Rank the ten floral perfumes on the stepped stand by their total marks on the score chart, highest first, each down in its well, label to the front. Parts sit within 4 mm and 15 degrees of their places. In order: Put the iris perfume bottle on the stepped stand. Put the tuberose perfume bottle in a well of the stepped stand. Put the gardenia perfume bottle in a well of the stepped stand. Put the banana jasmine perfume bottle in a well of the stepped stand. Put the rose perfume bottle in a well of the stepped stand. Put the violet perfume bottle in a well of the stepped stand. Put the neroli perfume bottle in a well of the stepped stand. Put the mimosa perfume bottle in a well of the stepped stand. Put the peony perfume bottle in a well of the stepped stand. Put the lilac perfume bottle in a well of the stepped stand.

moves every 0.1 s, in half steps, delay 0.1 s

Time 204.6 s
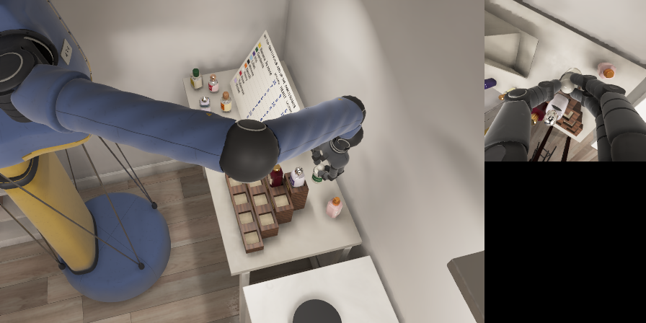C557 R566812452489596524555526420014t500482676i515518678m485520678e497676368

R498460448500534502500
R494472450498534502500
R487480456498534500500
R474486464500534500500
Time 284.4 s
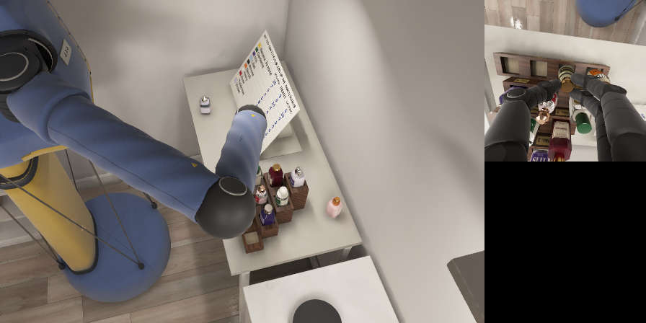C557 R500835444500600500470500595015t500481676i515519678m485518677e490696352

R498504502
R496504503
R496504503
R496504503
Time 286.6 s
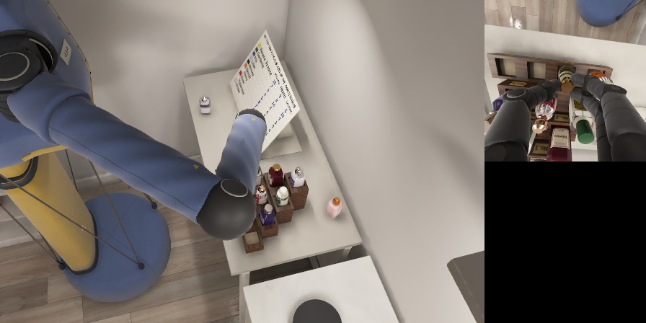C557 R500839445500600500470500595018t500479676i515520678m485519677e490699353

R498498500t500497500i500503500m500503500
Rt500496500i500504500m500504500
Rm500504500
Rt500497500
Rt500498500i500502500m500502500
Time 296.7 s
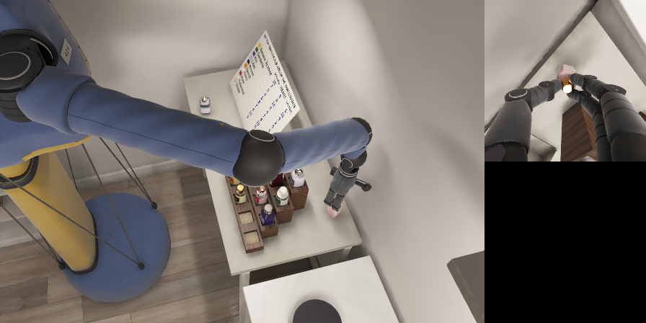C557 R583844437500600500442500418010t500483676i515518677m485514677e505700383

R496464499t500508497i500493498m500496498
R495454497t500507497i500494498
R491446491t500506498m500497499
R481440483500502500500i500495498
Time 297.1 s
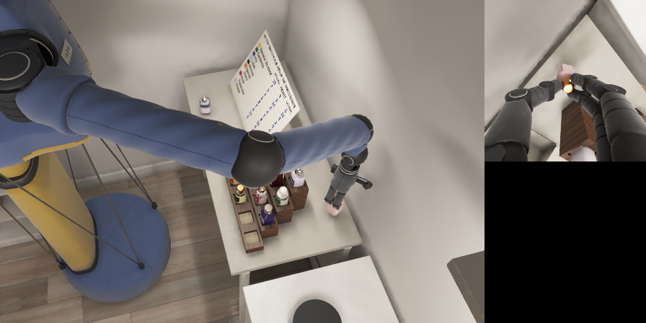C557 R582837436500600500442500418011t500483676i515518678m485515677e504695379

R472440474500504502500t500505498
R459450460500510502500
R449462449500516500500m500497499
R445476450500524500500t500505498m500498499e470490440
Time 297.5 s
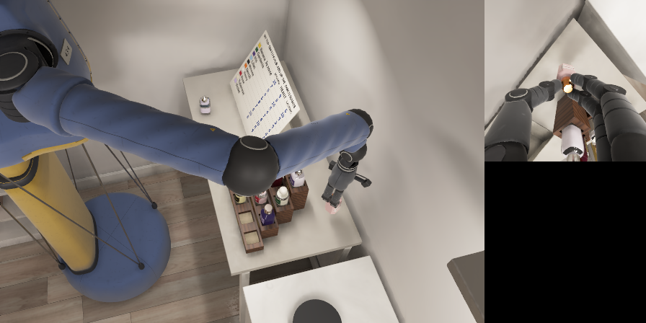C557 R576826429500600500438500422011t500483676i515518678m485515677e498689366

R447484458500530502500i500496499
R450490466500534502500
R452492467498534502500
R454492467498534502500
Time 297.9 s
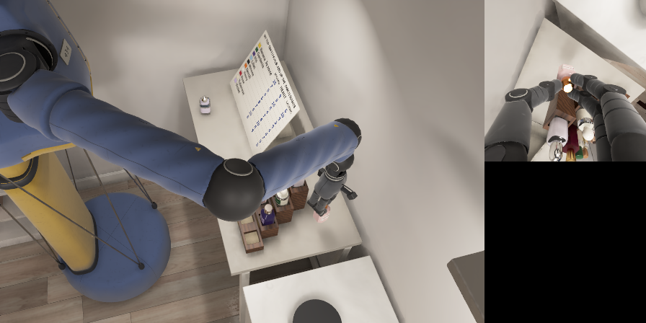C557 R565824420500600500422500438010t500484676i515518678m485515677e491688354

R454492469500534500500m500498499
R452496467500534500500t500495502i500501501m500503501
R452496469500534502500
R471496482500522502500
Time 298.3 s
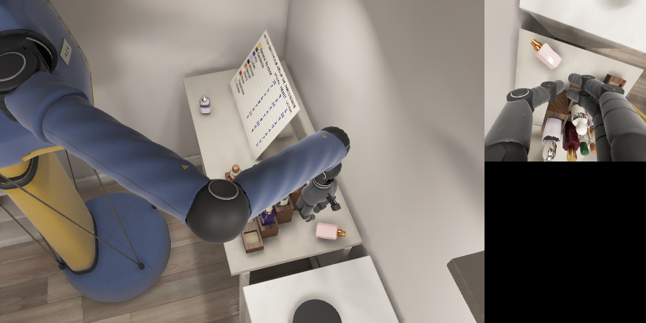C557 R555823413500600500409500459007t500485675i515515677m485514677e484690343

R489496496
hold
R498496502500500500500
hold
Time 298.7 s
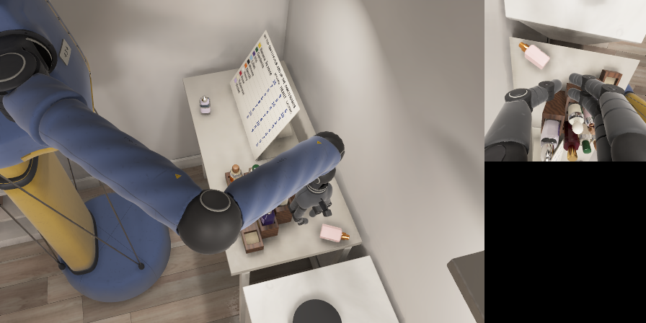C557 R553823412500600500406500465011t500482676i515516678m485516678e483690342

hold
hold
hold
Rt500499500i500502500m500502500
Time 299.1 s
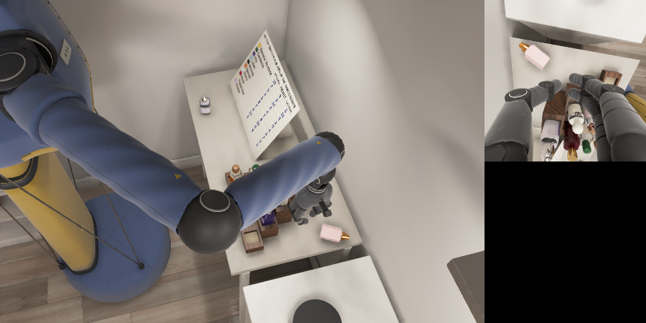C557 R553822411500600501406500465011t500482676i515516678m485516678e483690342

R498498502500502500500t500490500i500510500m500510500
R500498502500506500500t500482500i500518500m500518500
R500498502500510500500t500476500i500524500m500524500
R502500502500516500500t500480500i500520500m500521500
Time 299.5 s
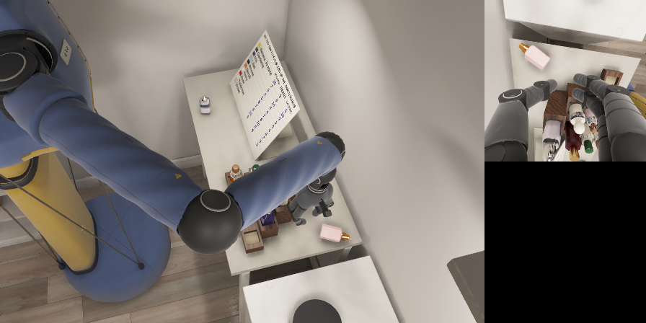C557 R554823411500600501405500469043t500466677i515532678m485531678e483691342

R506500501500522498500i500513500m500513500
R508500501500526498500
R511502502500530500500
R512504502498536500500
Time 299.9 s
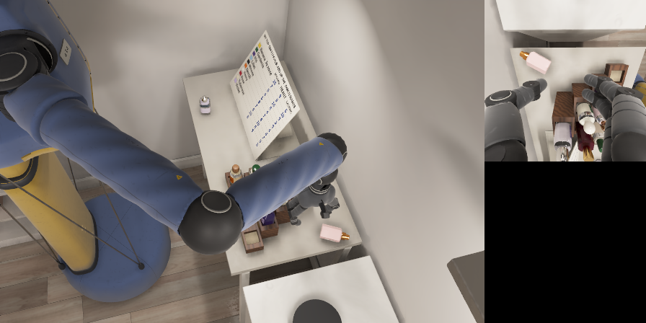C557 R556824411500600501401500488067t500454677i515544678m485544678e484692343

R512504502498538500500
R512504502500538500500
R512502502500536500500
R512504500500538498500e510510511
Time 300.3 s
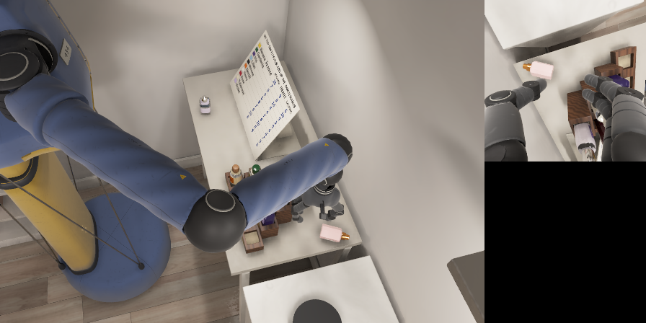C557 R559825411499600500401499516067t500454677i515544678m485544678e485695345

R512504502500538498500
R512502502500538500500
R512504502500538500500
R514504502500538500500
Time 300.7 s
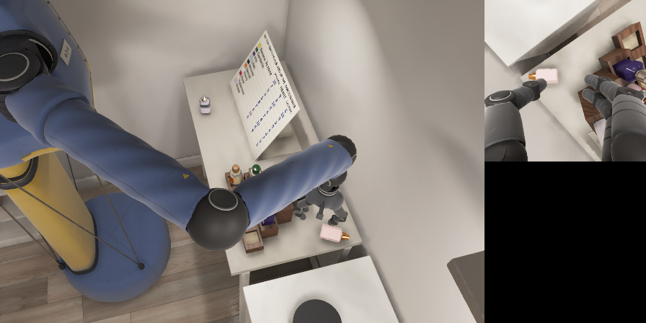C557 R563827411500600500410500543067t500454677i515544678m485544678e486697347

R512504502500536500500
R514504502500536500500
R514502502498538498500
R512502502498538498500
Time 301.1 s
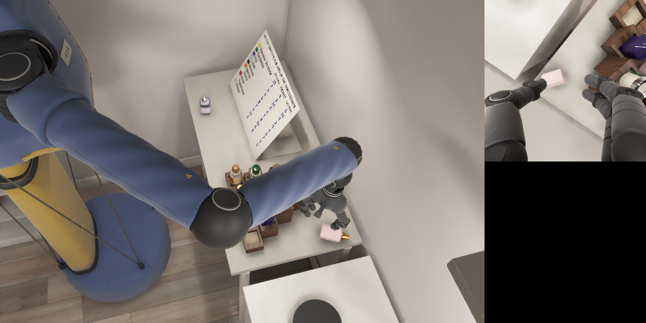C557 R567829411500600500428500569067t500454677i515544678m485544678e488700349

R512504502500538500500e511514516
R512504502500538500500e511510518
R512502502500538500500
R512502502500538498500
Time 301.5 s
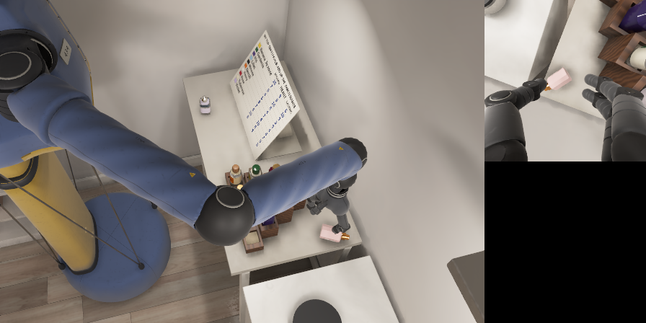C557 R570830411499600500447499585067t500454677i515544678m485544678e489702351

R512506500500536498500
R512504502500536500500
R512504502500538500500
R513504504500538500500
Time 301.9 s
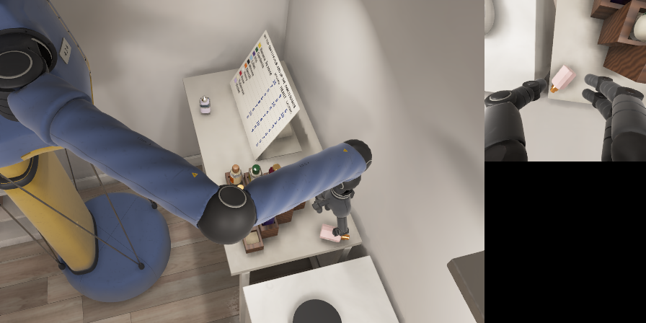C557 R573832411499600500473499596067t500454677i515544678m485544678e490705353

R512504502500538500500
R512502500498538498500
R512502500498536498500
R511504502500534500500
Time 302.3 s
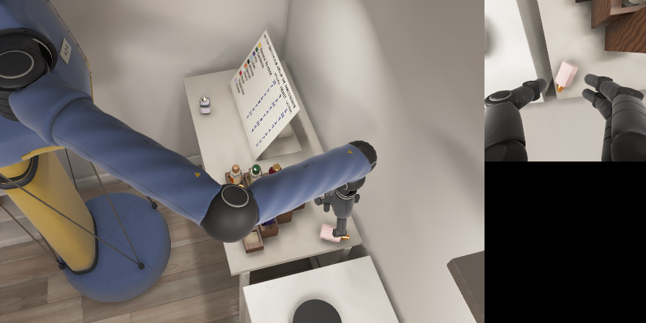C557 R576833411500600500501500600067t500454677i515544678m485544678e491708356

R511508502500532500500e511514520
R511514502500530500500e512514522
R509530505500524500500
R507544503500516498500
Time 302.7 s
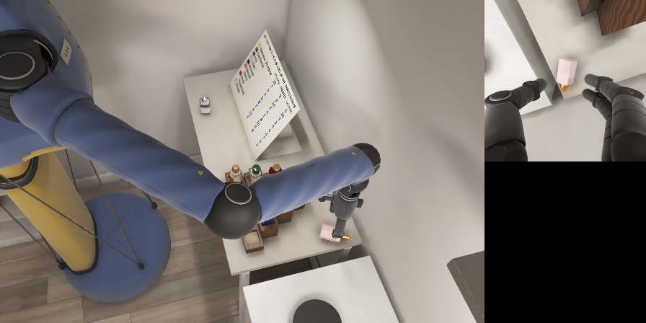C557 R579837412499600500523500597067t500454677i515544678m485544678e493711359

R502554502500508498500
R498550502500504498500
R496544503
R498538500
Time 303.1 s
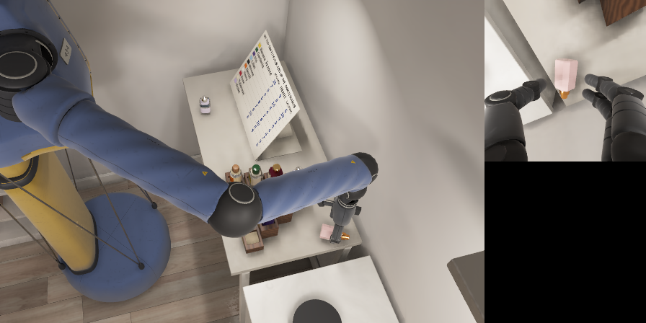C557 R579849412499600500527500596067t500454677i515544678m485544678e494718362

R496532501
R494530501
R496522501
R496516503
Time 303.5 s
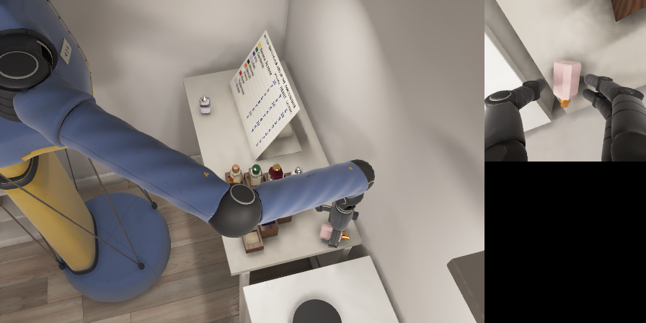C557 R579856411499600500527500596067t500454677i515544678m485544678e494721364

R496510503
R496506501
R498500500
hold
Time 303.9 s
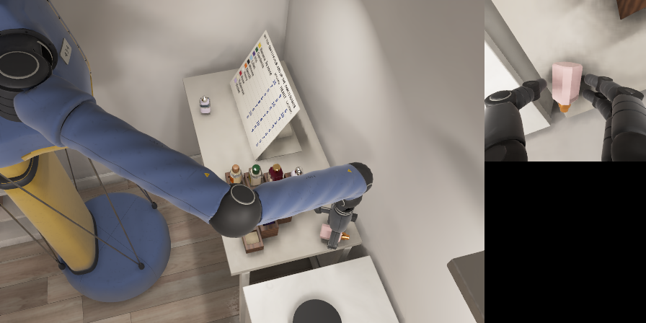C557 R579858412500600500527500596067t500454677i515544678m485544678e494723364

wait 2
Rt500505500i500495500m500495500
R496494503
Rt500505500i500495500
Rt500505500i500495500m500495500
R498496500t500505500i500495500m500495500
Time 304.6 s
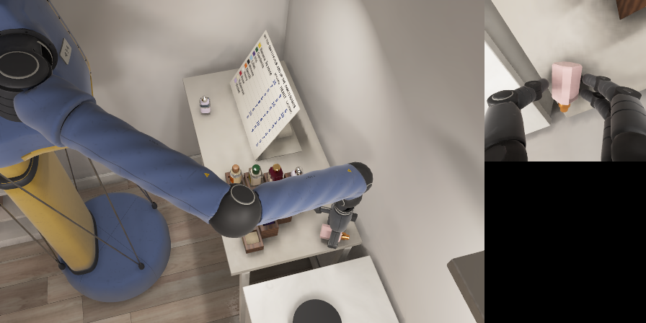C557 R579858412500600500527500596057t500460677i515539678m485539678e494723364

Rt500505500i500495500
Rt500505500i500495500m500495500
Rt500505500i500495500m500495500
Rt500505500i500501500
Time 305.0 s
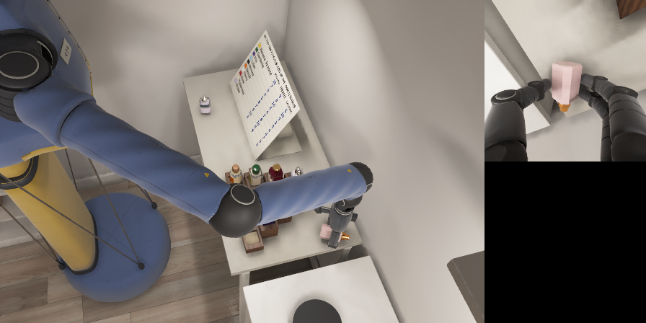C557 R579858412500600500527500596047t500465677i515534678m485534678e494723364

Rt500504499i500497499m500498499
Rt500510497i500492498m500493498
Rt500516495i500486497m500488497
Rt500517495i500485497m500486497
Rt500517495m500486497
Rm500486497
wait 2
R496490501
R496484501
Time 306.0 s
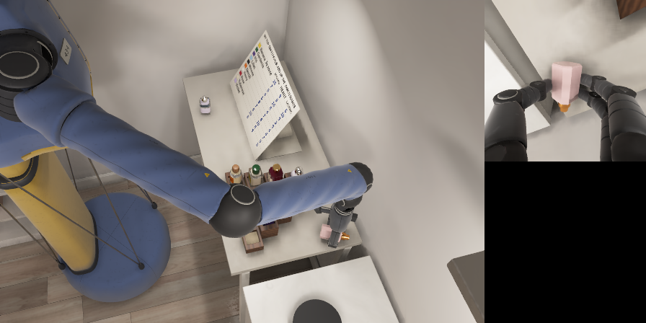C557 R579858411500600500527500596044t500467676i515533678m485533678e494723364

R496474501
R494466501e504484499
R492454501
R490444504
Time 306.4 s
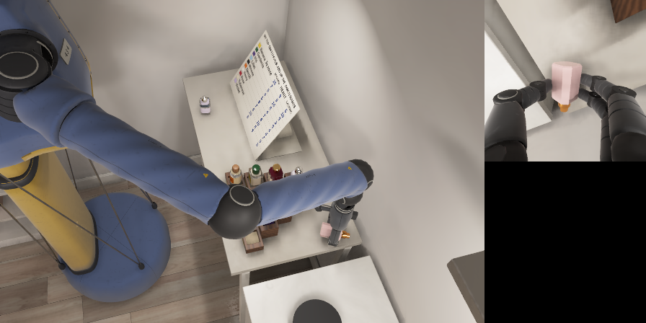C557 R578852411500600500527500596044t500467676i515533678m485533678e493718362

R488434502
R482428501
R467424497500496502500
R446430491500494502500
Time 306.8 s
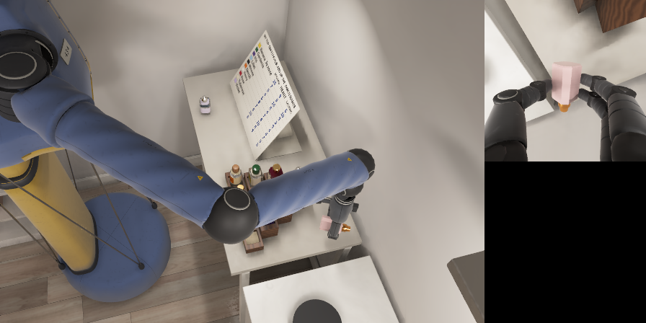C557 R574838411500600500525500597044t500467676i515533678m485533678e490712354

R427442486500492500500e466468441
R412458482500490502500
R406468481500488502500
R404474481500488502500
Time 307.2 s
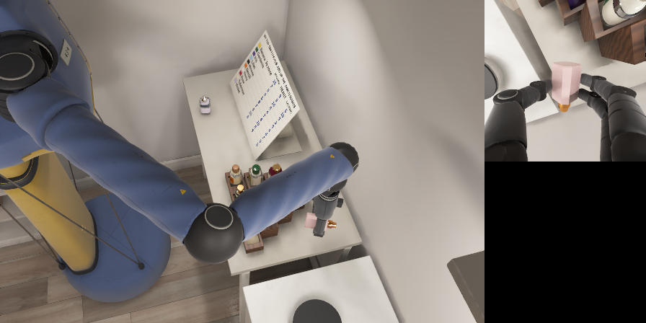C557 R558828408501600500519500598044t500467676i515533678m485533678e481706340

R406478483500488502500
R406478483500488502500e453488447
R404478481500488502500e451484447
R404478481500488502500
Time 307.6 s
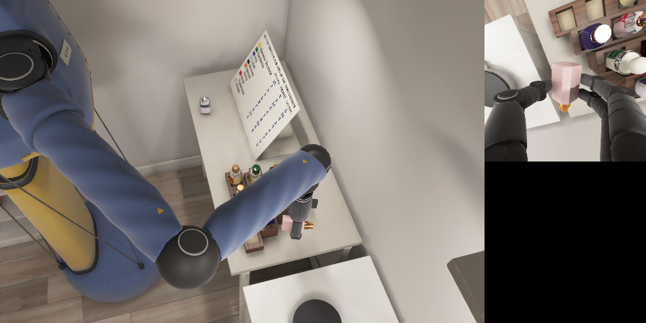C557 R538824403501600500510500600044t500467676i515533678m485533678e469703327

R406478483500488502500
R405476487500488502500
R405478503500486502500
R408480521500482500500
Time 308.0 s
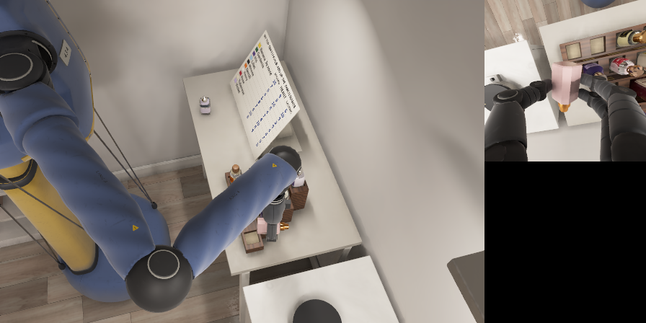C557 R516819402501600500499500600044t500467676i515533678m485533678e458702318

R416484544500480498500e489498492
R427488562500480498500e507496503
R443494576501480496500
R455500584501482496500
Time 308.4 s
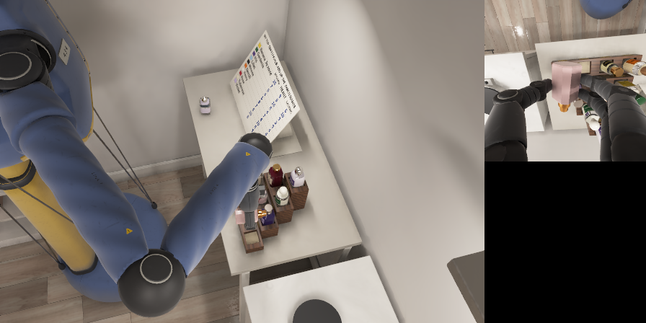C557 R503818413504600501485500599044t500467676i515533678m485533678e460702319

R464502589501482496500
R469502594501482496500e555512552
R473502596503482495500e553512554
R473502596503482493500e554510560
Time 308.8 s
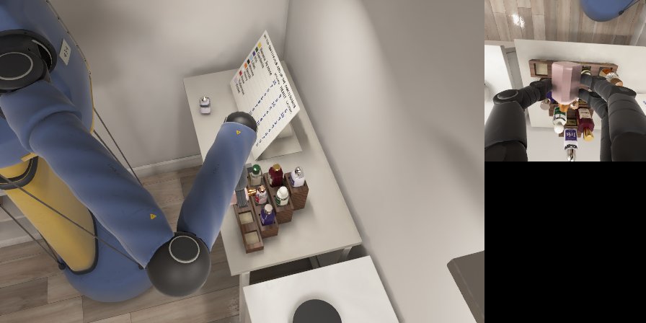C557 R497819432508600502473500596044t500467676i515533678m485533678e472704330

R473502594503484493500e557494566
R473502594503484493500e558492572
R475500595503482493500e555502574
R473502594503482495500e549512575
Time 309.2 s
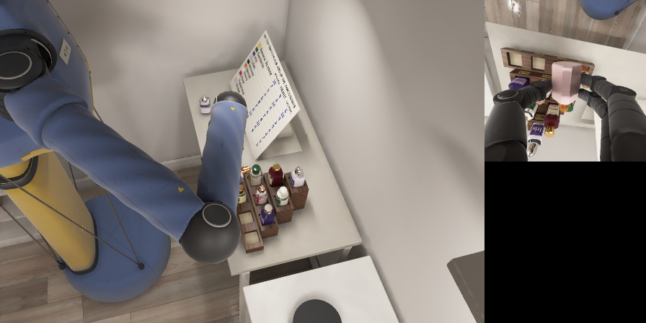C557 R492821453512599505461500592044t500467676i515533678m485533678e486704347

R475500593505482495500e542512572
R474502591505482495500
R474502589505482493500
R476502589503484493500
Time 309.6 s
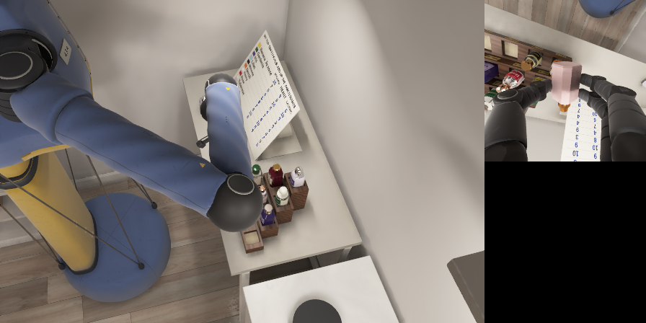C557 R488822472515598509449500586044t500467676i515533678m485533678e496707364

R477502583503486495500e530516572
R480502574503486495500e524510561
R480502562503488495500
R480502554504490497500
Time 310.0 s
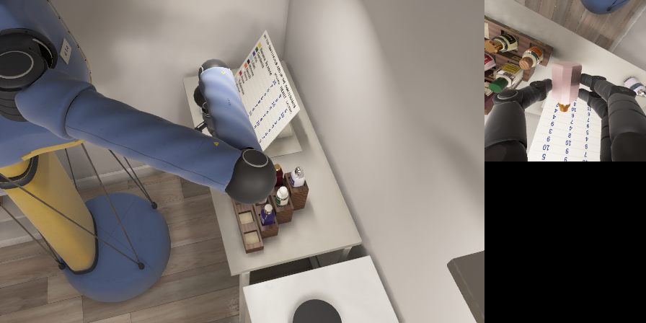C557 R484823488517598512441500580044t500467676i515533678m485533678e503710381

R485500543504492497500
R487498534502494498500
R492498526502496500500
R495498517502496500500
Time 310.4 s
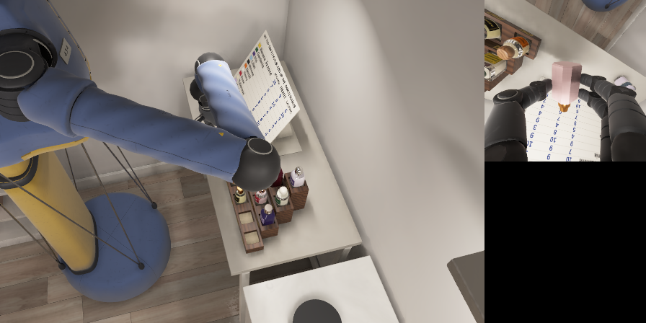C557 R482824496518597515437500578044t500467676i515533678m485533678e505712388

hold
hold
hold
R496496503500500498500
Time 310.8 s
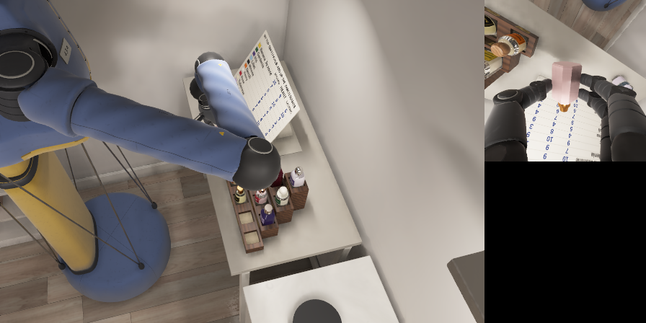C557 R482824497518597516436499577044t500467676i515533678m485533678e505713388

R496496503501500496500
R496498503503500495500
R494500501507500493500
R494502501508500489500
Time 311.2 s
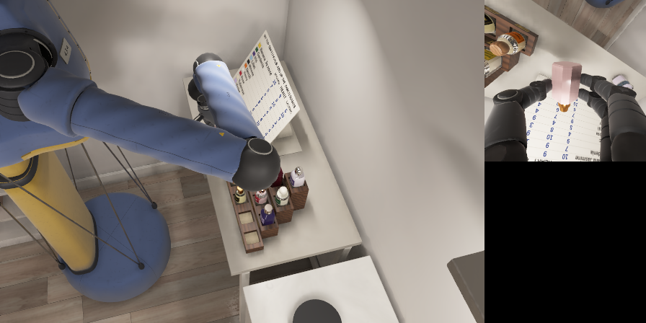C557 R482824497521596518436500577044t500467676i515533678m485533678e504714386

R494504501510500486500
R492508503512498486500
R492510503514498484500e478534453
R493510505515498481500e473542444
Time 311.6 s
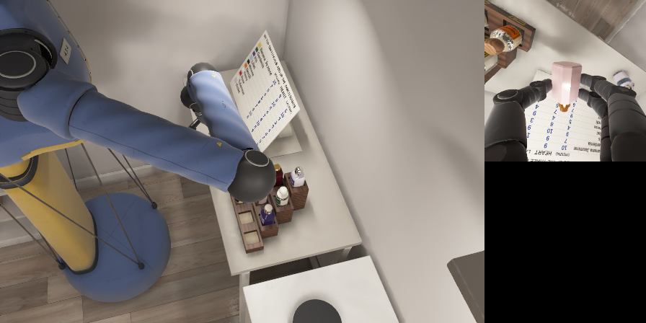C557 R481826498531592526435500576044t500467676i515533678m485533678e502720381

R493510505517498481500e460552429
R491510506519498481500e447558413
R490510504519498481500e433564401
R490508504516498483500e431564400
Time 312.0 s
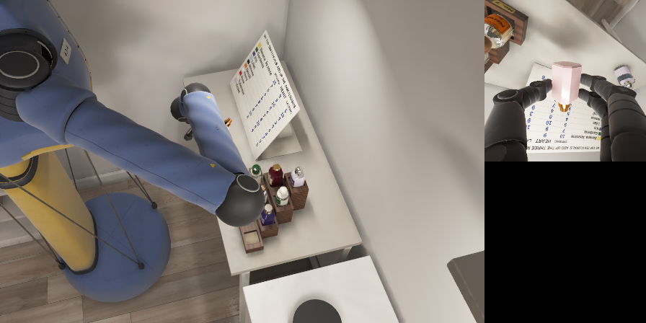C557 R480829499542583537435500576044t500467676i515533678m485533678e494731369

R490506504514498486500e423564403
R495504505514498486500e414566405
R495502505512498488500e413568411
R496502503512498488500
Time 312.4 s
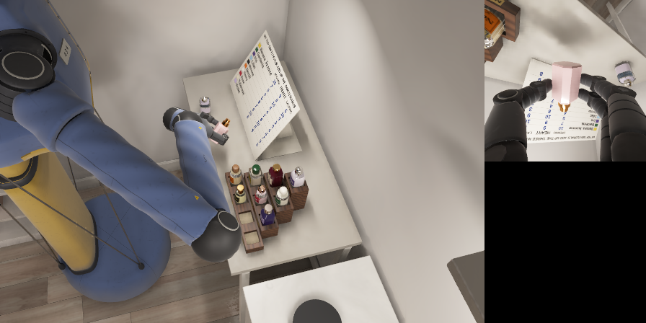C557 R479831499549576543434500575044t500467676i515533678m485533678e480744354

R499502504512498488500e423562439
R499504504514498486500e423570452
R499506504516498483500e423576464
R498508502515498481500
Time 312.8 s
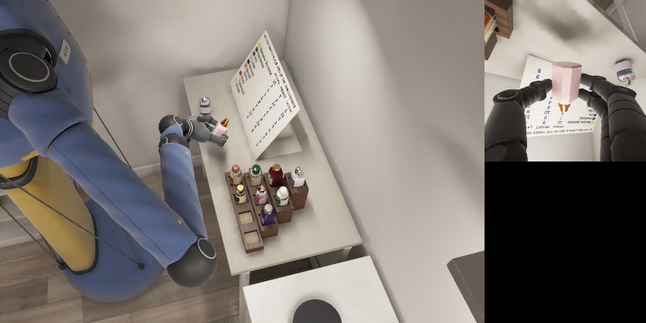C557 R479833500554568549433500574044t500467676i515533678m485533678e466758346

R498510502517500481500
R497510505519500479500
R496514503520500476500
R494512503520500476500
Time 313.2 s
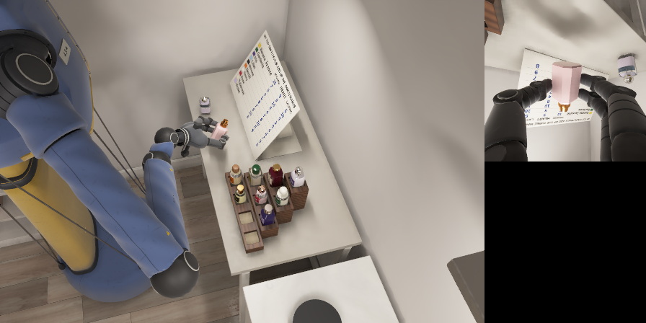C557 R479835501561554557432499574044t500467676i515533678m485533678e456770345

R493512505519500479500
R493512505519498479500
R495514505519498479500
R493512505517500479500e477530510
